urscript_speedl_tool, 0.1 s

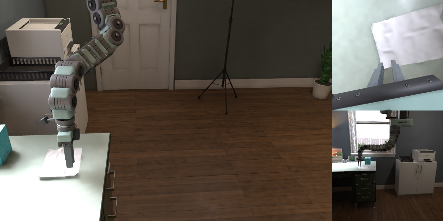R -354 761 936, 1 99 -13, -13 13 98, 23. Base. Camera 1565, 1 49 87, 100 -2 0

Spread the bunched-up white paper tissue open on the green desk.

speedl(in_tool([0.044, 0.106, -0.030, 0.10, 0.03, 0.00]), a=5)
rq_move(202)
set_base([0.000, 0.000, 0.00])
